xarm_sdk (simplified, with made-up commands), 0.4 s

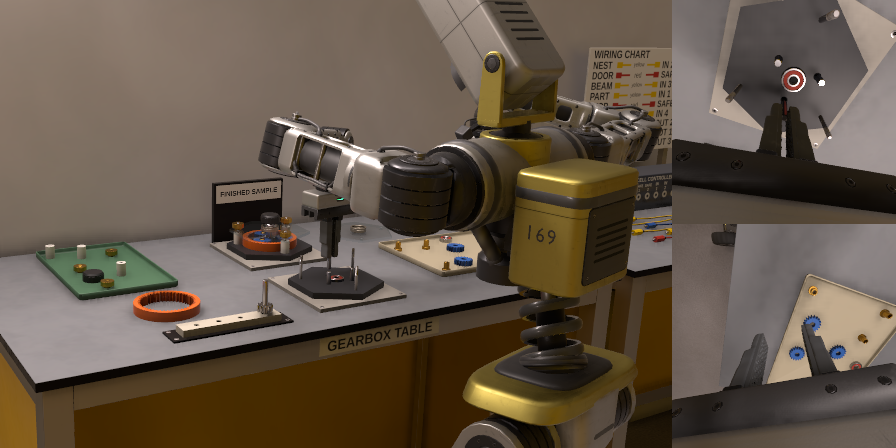R 318 -351 1021, 0 0 -100, 97 26 0, 40. L 479 -84 920, 0 0 -100, 9 100 0, 7. Base. Camera -666 1165 1409, 65 -72 -25, -73 -68 4
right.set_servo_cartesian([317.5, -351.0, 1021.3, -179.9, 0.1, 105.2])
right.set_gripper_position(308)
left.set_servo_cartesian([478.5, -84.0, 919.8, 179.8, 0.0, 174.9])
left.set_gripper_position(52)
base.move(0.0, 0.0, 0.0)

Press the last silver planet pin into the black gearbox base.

right.set_servo_cartesian([317.7, -351.0, 1022.0, -179.9, 0.1, 105.1])
left.set_servo_cartesian([478.7, -84.3, 911.9, 179.8, 0.1, 174.9])
left.set_gripper_position(0)
base.move(-0.2, 0.0, 0.0)
